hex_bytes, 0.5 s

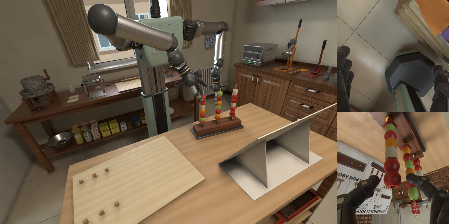R 145 351 739, 53 84 -14, 26 0 97, 43, tips 0 -31 145, 23 101 131, 0 29 147, -23 102 129. L 378 621 1216, 11 99 -13, -45 -7 -89, 126, tips 0 76 145, 23 -74 147, 0 -74 147, -23 -74 147. Base. Camera 1431, -5 50 87, 100 9 0

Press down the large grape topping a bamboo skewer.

78E9B65CA8877FF8DEB368008188018007E68098007DE8018007E281E7FC8007FD800800800000800800800800800800800800800800800800800800800
